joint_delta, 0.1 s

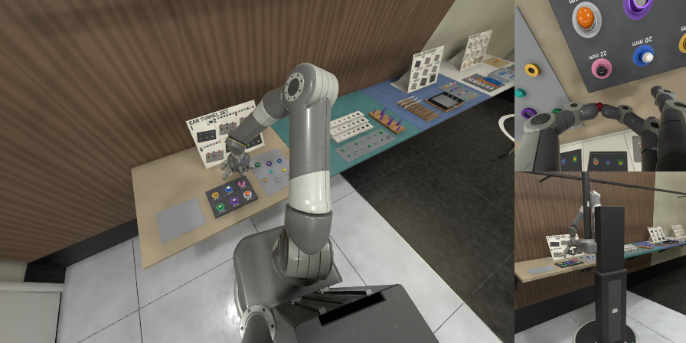R joints 22 46 36 114 -66 37 -36, 579 72 70, 13 0 -99, 16 99 2, 4, tips 0 -15 158, 30 95 176, 0 12 160, -30 100 174. Torso joints 862. Base. Camera 9 136 870, 55 -16 -82, -28 -96 0

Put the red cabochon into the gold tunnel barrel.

R435478483541467463589496t500503498i500500500m500495498r500498501 T501 B500500500
